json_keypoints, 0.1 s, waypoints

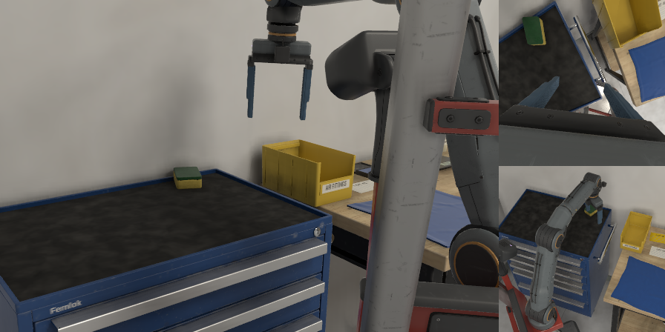R 543 385 276, 4 4 -100, 16 -99 -3, 111. Camera -750 286 508, 96 12 -27, 13 -99 2
{"arm": {"points": [538.0, 380.3, 395.7, 532.4, 449.5, 277.9, 553.9, 320.3, 273.9]}}

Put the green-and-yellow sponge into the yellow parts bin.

{"arm": {"points": [571.2, 469.5, 366.6, 566.7, 535.1, 249.2, 587.5, 415.0, 244.6]}}
